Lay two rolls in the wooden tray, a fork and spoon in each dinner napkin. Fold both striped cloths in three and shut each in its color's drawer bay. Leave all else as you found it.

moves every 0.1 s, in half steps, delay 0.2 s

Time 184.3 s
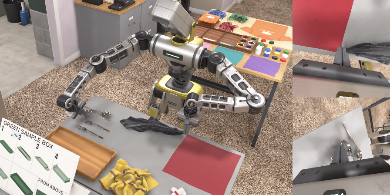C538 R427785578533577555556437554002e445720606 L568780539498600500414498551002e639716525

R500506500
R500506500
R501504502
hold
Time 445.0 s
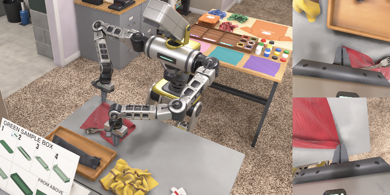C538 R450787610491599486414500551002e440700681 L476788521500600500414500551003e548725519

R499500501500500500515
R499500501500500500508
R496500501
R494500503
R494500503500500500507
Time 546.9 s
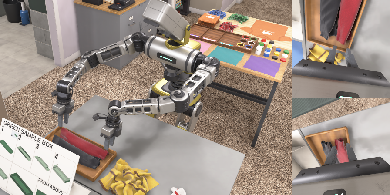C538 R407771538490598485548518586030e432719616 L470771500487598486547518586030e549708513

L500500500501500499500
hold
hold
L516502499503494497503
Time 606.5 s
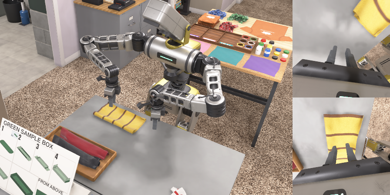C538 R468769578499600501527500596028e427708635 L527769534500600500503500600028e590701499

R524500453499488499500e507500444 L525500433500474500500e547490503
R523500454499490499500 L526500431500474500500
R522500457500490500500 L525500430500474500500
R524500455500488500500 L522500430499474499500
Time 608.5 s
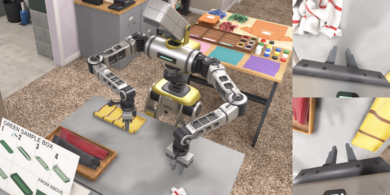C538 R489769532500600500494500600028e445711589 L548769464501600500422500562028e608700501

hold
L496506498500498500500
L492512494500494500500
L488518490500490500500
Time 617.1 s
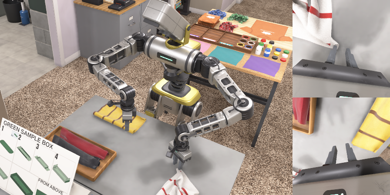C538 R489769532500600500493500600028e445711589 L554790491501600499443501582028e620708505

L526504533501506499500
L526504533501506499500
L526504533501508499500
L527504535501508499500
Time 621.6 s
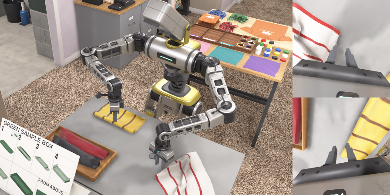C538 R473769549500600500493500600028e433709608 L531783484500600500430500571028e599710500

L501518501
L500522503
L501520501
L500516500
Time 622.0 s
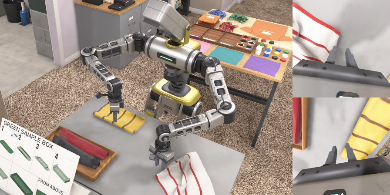C538 R473769548500600500493500600028e433709608 L531786484500600500430500571028e598711500

hold
hold
hold
hold
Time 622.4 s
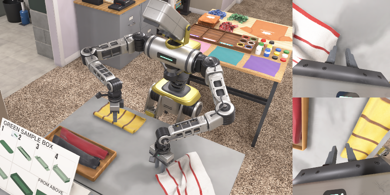C538 R473769548500600500493500600028e433709608 L531789484500600500430500571028e598712501

hold
L500502500
L500504500
L500506500
L498504504
L493504510501504499500
L485506517501506499500
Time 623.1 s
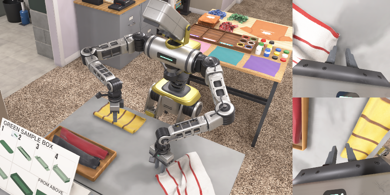C538 R473769548500600500493500600028e433709608 L531789484500600500429500571028e598713501

L478504523500506500500
L475504529500508500500
L474504530501508501500
L475504529501508501500
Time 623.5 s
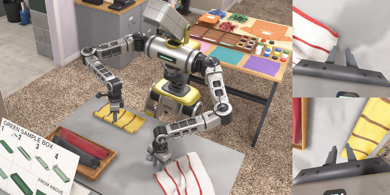C538 R473769548500600500493500600028e433709608 L528789487501600499432501574028e594713500

L475504529501508501500
L474504530501508499500
L474504530501510499500
L475504529501510501500
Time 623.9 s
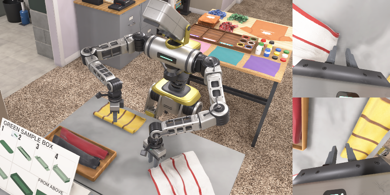C538 R473769548500600500493500600028e433709608 L522789493500600499437501578028e590714501

L475504529501508501500
L474504530501508501500
L474504530503508500500
L474504530501508499500
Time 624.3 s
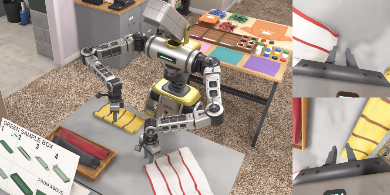C538 R473769548500600500493500600028e433709608 L517789499500600499442501582028e585715501

L474504530500508500500
L474504530501508501500
L475504529501508501500
L474504528501508501500
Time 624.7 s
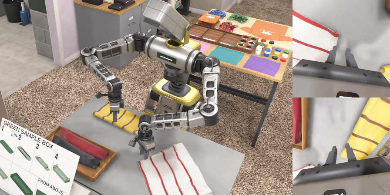C538 R473769548500600500493500600028e433709608 L511789506501600499447501585028e580716502

L474504530501510499500
L477504528501508499500
L482504519501506501500
L490504512
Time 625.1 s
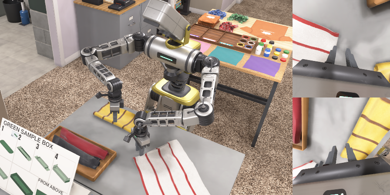C538 R473769548500600500493500600028e433709608 L505789512501600499453501588028e574717504

hold
hold
L499504501
hold
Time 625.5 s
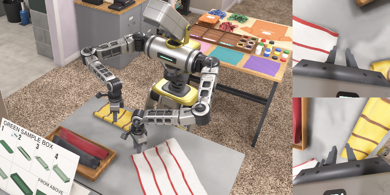C538 R473769548500600500493500600028e433709608 L504789513500600499455501589028e573717504

L500498500500500500500
L500494500
L503486497503500500504
L504478493
L507478487500500500504
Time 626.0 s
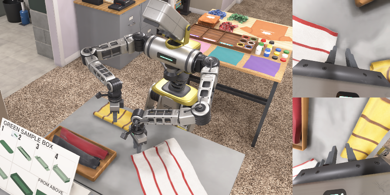C538 R473769548500600500493500600028e433709608 L504788513500600500455500589032e573717504

L512480483
L515484481500500500509
L516488479
L515490481500500500505
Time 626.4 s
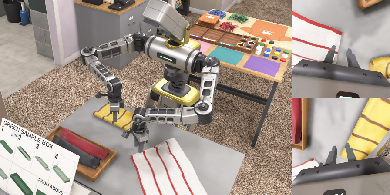C538 R473769548500600500493500600028e433709608 L506784510500600500455500589045e576715502

L512494486
L507498490
hold
L501500499
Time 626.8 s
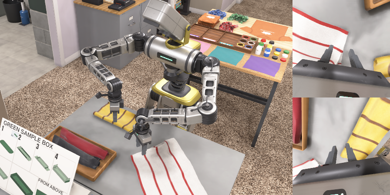C538 R473769548500600500493500600028e433709608 L509782507500600500455500589050e579714501

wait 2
L506500500500498500500
L513500502500496500503
L521502505500496500500
L527502505500494500496
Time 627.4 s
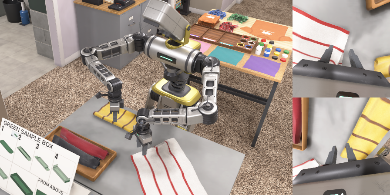C538 R473769548500600500493500600028e433709608 L510782507500600500454500589050e581714501

L528502504500492500500
L528504504500492500500
L525508504500494500500
L523512503501496499500
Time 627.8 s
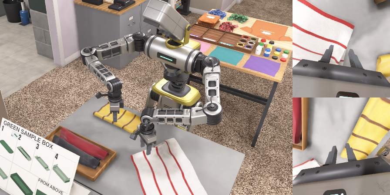C538 R473769548500600500493500600028e433709608 L515782507500600500450500586048e587714501

L514514500
L504514499500498500500
L500508500
hold
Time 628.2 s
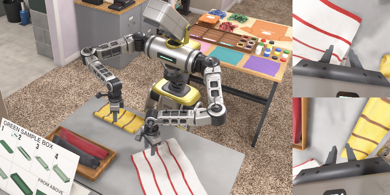C538 R473769548500600500493500600028e433709608 L519785508501600500447500585048e589715501

hold
L500508500
L500514500
L500516500
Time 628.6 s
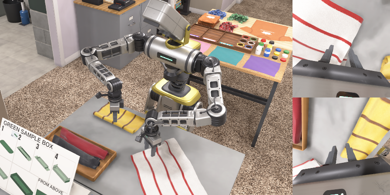C538 R473769548500600500493500600028e433709608 L519786508500600500447500585048e589715501

L500516500
hold
hold
hold
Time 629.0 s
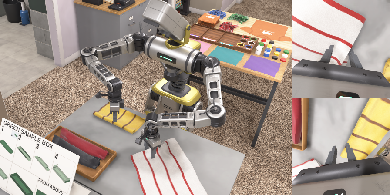C538 R473769548500600500493500600028e433709608 L520789508500600500447500585048e589717501

L500500500
L500504500
L500506500
hold
L500506500
hold
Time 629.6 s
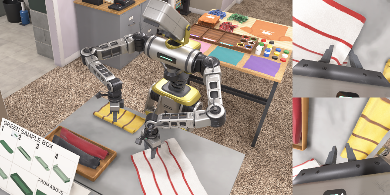C538 R473769548500600500493500600028e433709608 L519790508500600500447500585048e589717501

L499506501500500500506
L498504504
L497504506500500500512
L498504507
L498504507499500499506
L497504508
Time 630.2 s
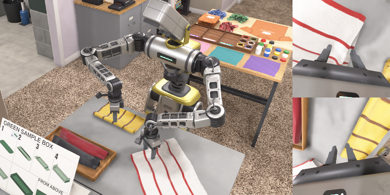C538 R473769548500600500493500600028e433709608 L519790509500600500447500585060e588717501

L497504508501500499506
L498504507
L497504506500500500506
L496504507
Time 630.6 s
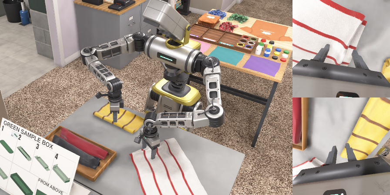C538 R473769548500600500493500600028e433709608 L518790510500600500447500585072e587718501

L497504508500500500506
L497504508
L497504508501500499506
L497504508
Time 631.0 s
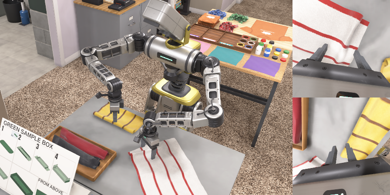C538 R473769548500600500493500600028e433709608 L517790511500600500447500585084e587718502

L497504506499500499506
L498504507
L500502506
L500500503
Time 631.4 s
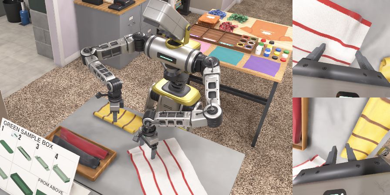C538 R473769548500600500493500600028e433709608 L516790512500600500447500585096e585718502

hold
L500500500
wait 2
R501500499 L501484501500500500492
R504500496 L504468504500502500490
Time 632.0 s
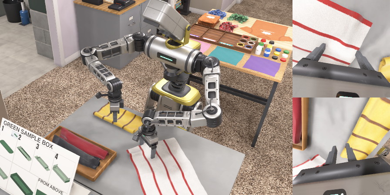C538 R473769548500600500493500600028e433709608 L516789513501600500447500585096e585718502

R510500488500498500500 L517458515500502500480
R516502476500494500500 L533458524500504500472
R518502467500490500500 L547466527500506500500
R517504459500486500500 L557476528500510500489
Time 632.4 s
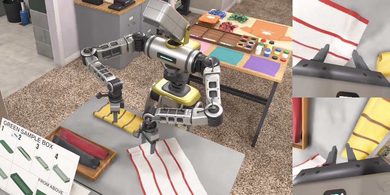C538 R474769546500600501492499600028e435710605 L519782515500600500448500585059e589715501

R515506455500486500500 L563484529501510499500
R518506452500484500500 L564488527501510499492
R523508448499484501500 L563492531501510499500
R527510444499484501500 L558496536501510499495e549490506
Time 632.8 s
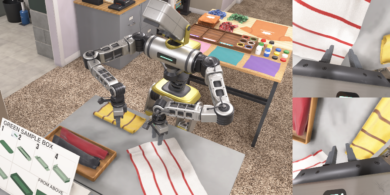C538 R478770537500600501482499598028e440710596 L532777522500600500454500589039e601712501

R533514442500484500500 L553502535500508500500e542492507
R537518443499484499500 L544506532500508500497
R538520444499486499500 L542510532501508499500
R535524447499488501500 L536514529501506499500
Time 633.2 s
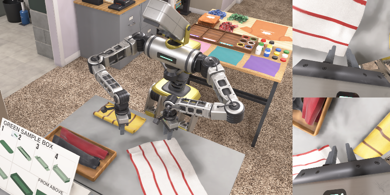C538 R485773525500600501470499595028e450712585 L544777529500600500460500592031e611711503

R534536454499488501500 L528522523500504500500
R526544464500488500500 L519528518
R515542478500492500500 L510528510500502500500
R505536490 L504526504501502499503
